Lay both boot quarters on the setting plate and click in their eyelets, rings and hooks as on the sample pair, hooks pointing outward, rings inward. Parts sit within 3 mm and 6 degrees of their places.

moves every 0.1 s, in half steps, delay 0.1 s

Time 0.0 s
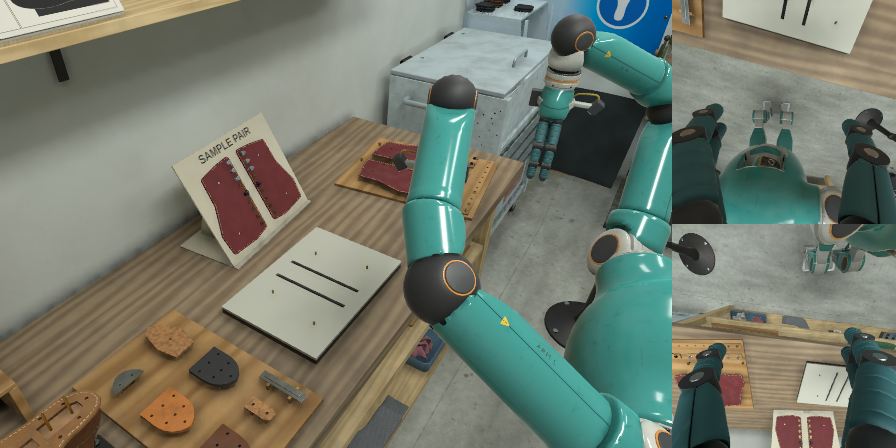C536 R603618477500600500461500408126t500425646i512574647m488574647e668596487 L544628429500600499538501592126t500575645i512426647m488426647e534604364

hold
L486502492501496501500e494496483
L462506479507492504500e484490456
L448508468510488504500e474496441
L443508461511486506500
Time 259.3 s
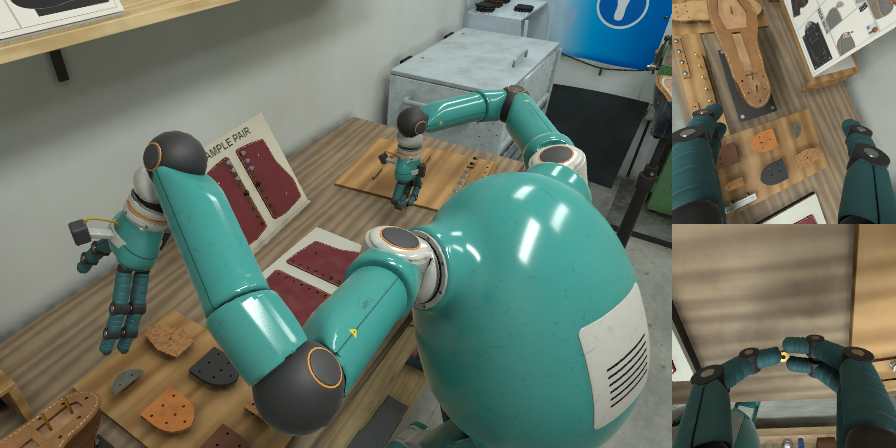C536 R542680521500600500555500584002t500489630i512507630m488509631e608623555 L421619372446582481444482580126t500575645i512426647m488426647e492606329

R420496400
R421500398
R421500398
R422500396
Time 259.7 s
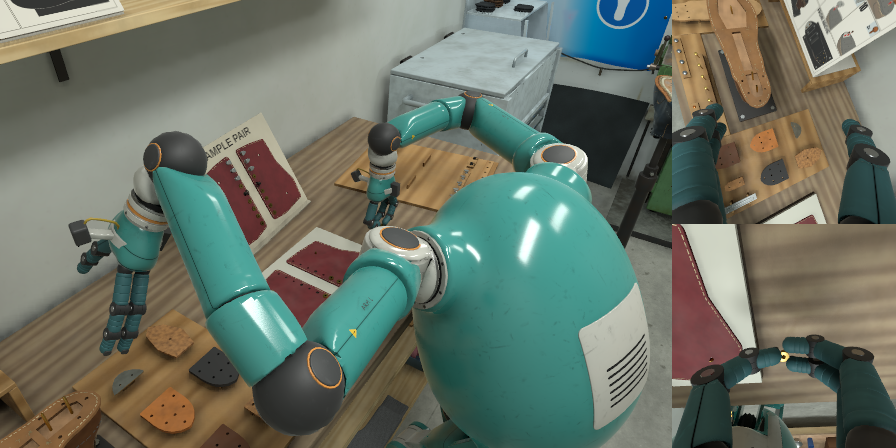C536 R525680498500600500555500584002t500489630i512507630m488509631e580625548 L421619372446582481444482580126t500575645i512426647m488426647e492606329

R422500396
R420502396
R422502396
R425502399
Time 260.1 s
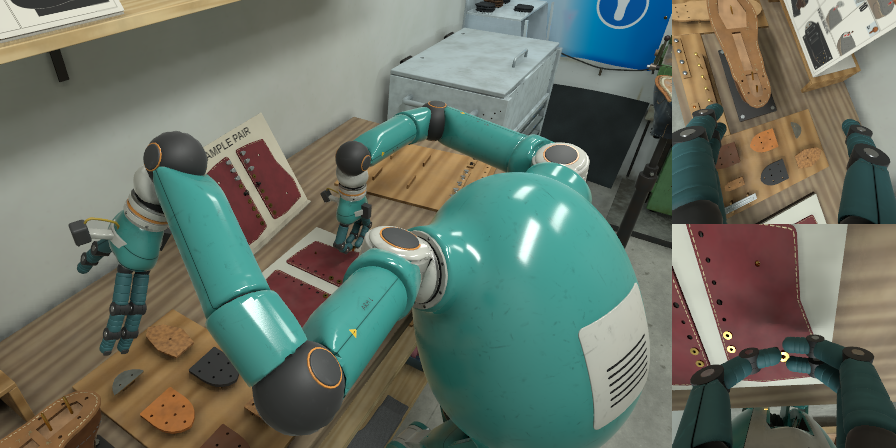C536 R505680473500600500555500583002t500489630i512507630m488509631e552625526 L421619372446582481444482580126t500575645i512426647m488426647e492606329

R434506412
R444512428
R462522452
R477530472m500496498
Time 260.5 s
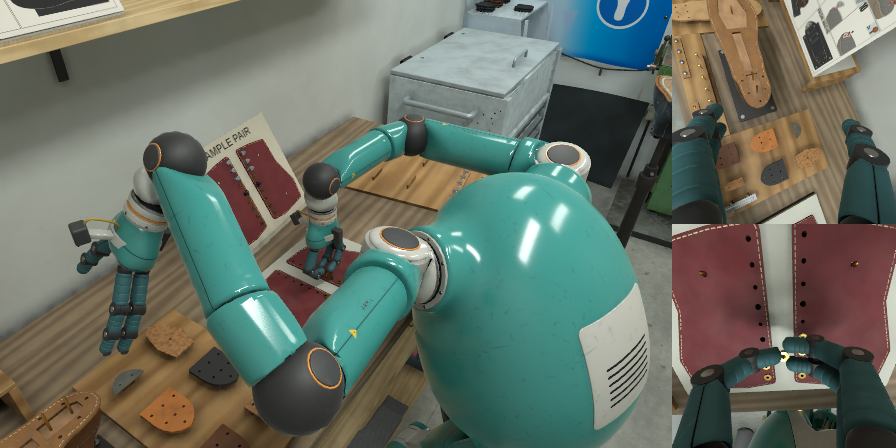C536 R491682455500600500555500584002t500489630i512507630m488509631e541626509 L421619372446582481444482580126t500575645i512426647m488426647e492606329

R489528488
R497520497
R500512500
R500508500
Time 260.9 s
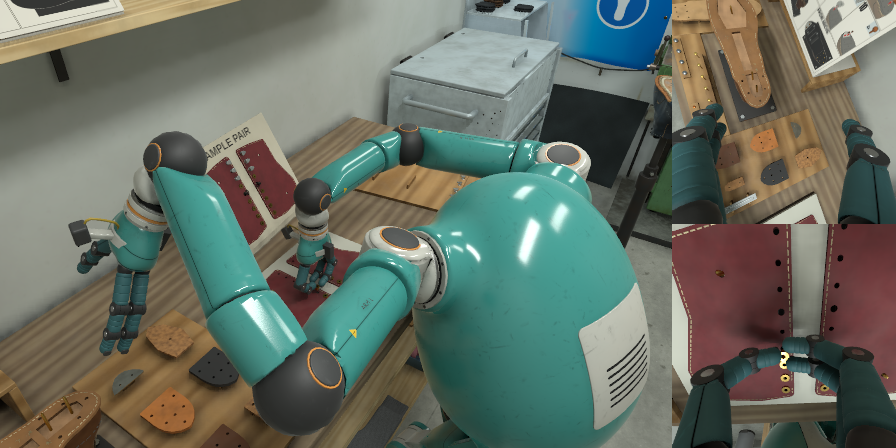C536 R489687453500600500555500584002t500489630i512507630m488509631e540628508 L421619372446582481444482581126t500575645i512426647m488426647e492606329

hold
hold
R500500500
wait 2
R502502501t500503498i500499499
R502504501i500498499m500496497
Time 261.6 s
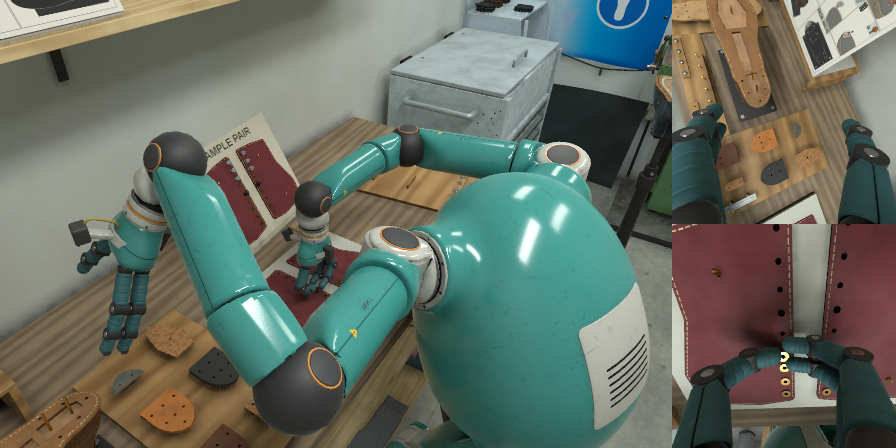C536 R489688453500600500555500584002t500489630i512507630m488509631e540628508 L421619372446582481444481580126t500575645i512426647m488426647e492606329

R500504500
R500504500m500495497
R500506500
hold
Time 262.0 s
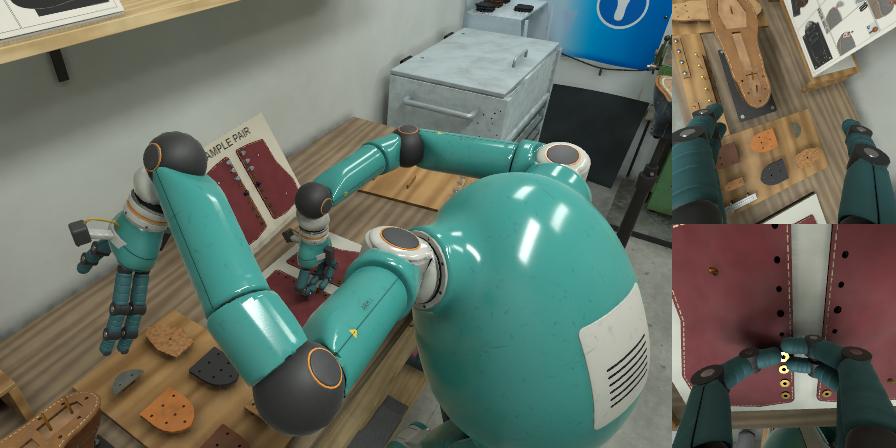C536 R489689453500600500555500584001t500489629i512505629m488509631e540629508 L421619372446582481444481580126t500575645i512426647m488426647e492606329

R500502500
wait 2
R502502501
R502504501t500502499m500497498
R500504500t500501500m500499500
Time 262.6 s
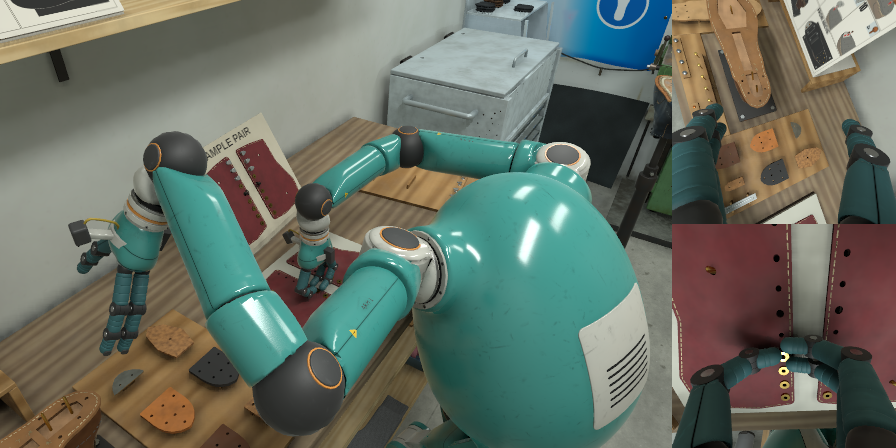C536 R490690453500600500555500584001t500489630i512505629m488509631e540629508 L421619372446582481444482580126t500575645i512426647m488426647e492606329

Rt500499500i500501500m500501500
Rt500498500i500503500m500503500
Rt500496500i500504500m500504500
Rt500495500i500505500m500505500
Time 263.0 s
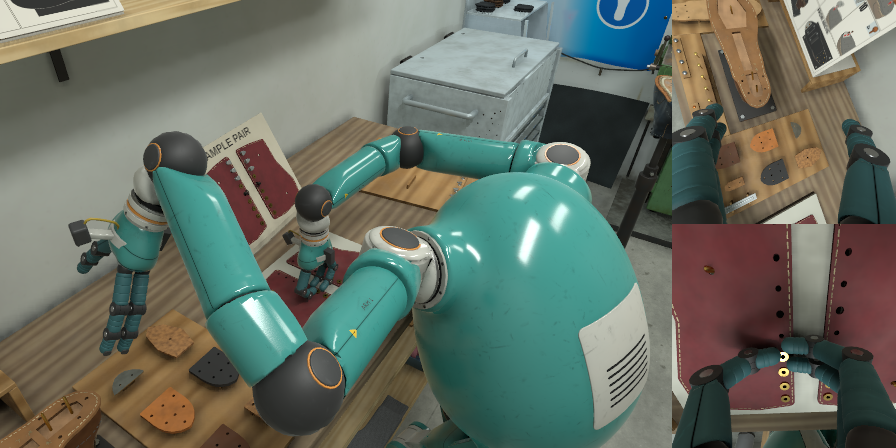C536 R490690453500600500555500584004t500488630i512506629m488510631e540630508 L421619372446582481444482580126t500575645i512426647m488426647e492606329

hold
Rt500499500i500505501
Ri500504501
hold
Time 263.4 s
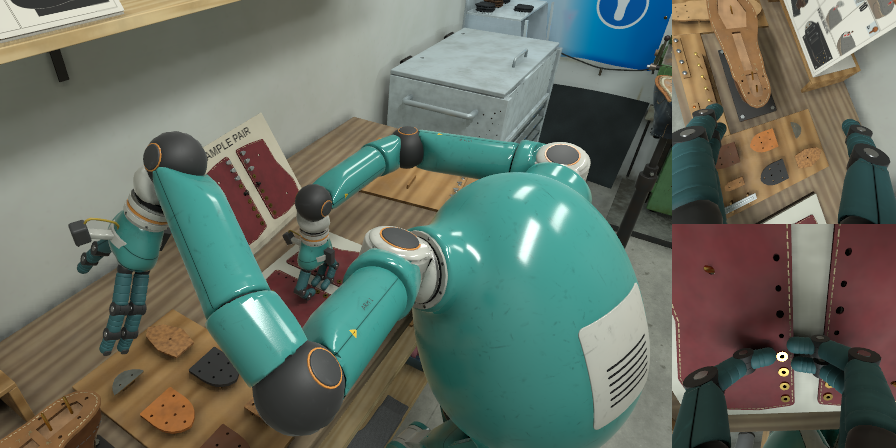C536 R490690453500600500555500584012t500484630i512512630m488514631e540630508 L421619372446582481444482580126t500575645i512426647m488426647e492606329

Ri500502501
R500498500
R500496500t500505500i500496501m500495500
Rt500506500i500495500
Ri500495500m500495500
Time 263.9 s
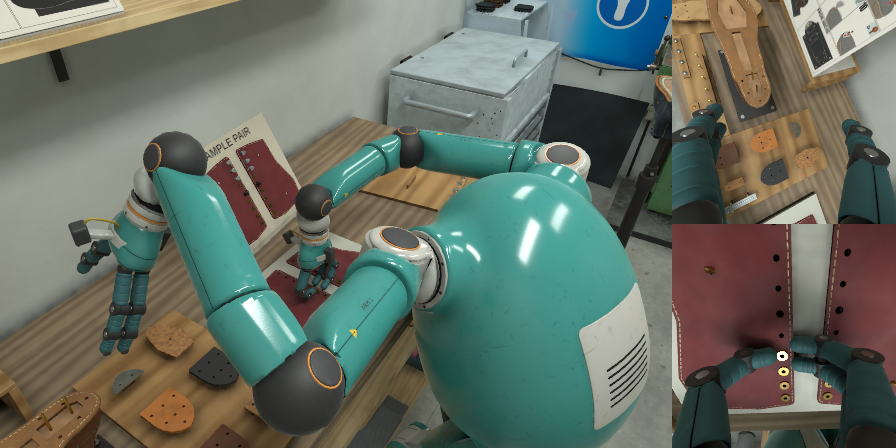C536 R489690453500600500555500584011t500485630i512513631m488514631e540629508 L421619372446582481444482580126t500575645i512426647m488426647e492606329

Rt500499500i500494500m500495500
Ri500495500m500495500
Rt500501498i500500499m500499499
Rt500505497i500500498m500499498
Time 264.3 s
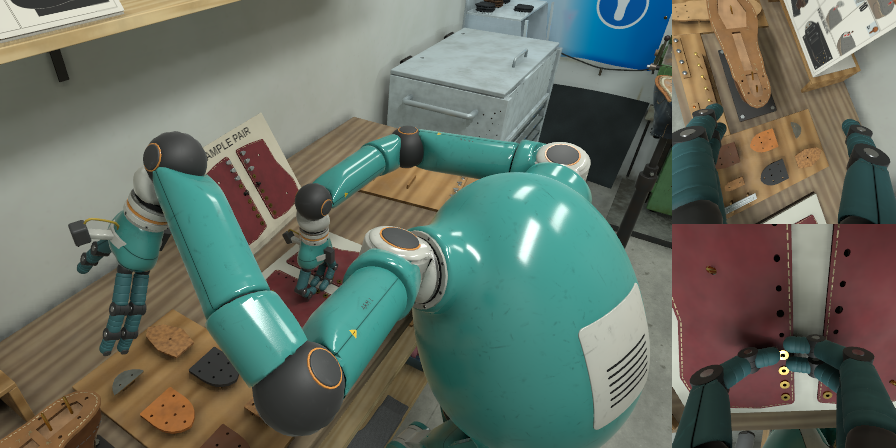C536 R489689453500600500555500584003t500487630i512507631m488509631e540629508 L421619372446582481444482580126t500575645i512426647m488426647e492606329

hold
Ri500499499m500497498
R500504500
R500508500
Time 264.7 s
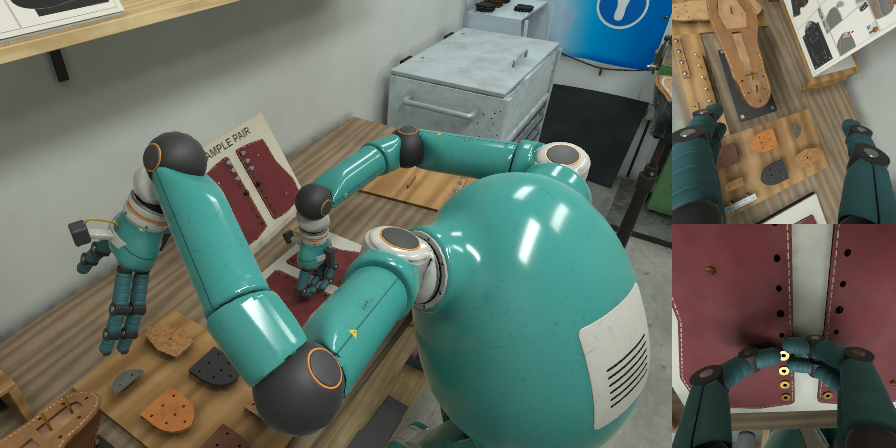C536 R489689453500600500555500584003t500488629i512507629m488510631e540629508 L421619372446582481444482580126t500575645i512426647m488426647e492606329

R500512500
R502514501t500503499
R502512501
R502512501
